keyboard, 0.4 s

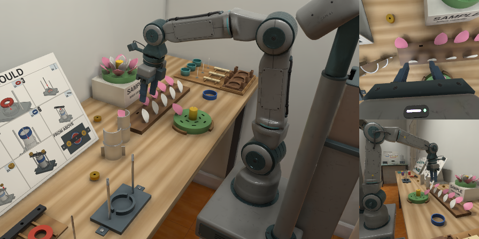R -73 540 1026, -12 99 5, 45 1 89, 54. Camera 649, 3 52 85, 100 -6 0

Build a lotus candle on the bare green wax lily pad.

> a64 f15 s17 l2 z3
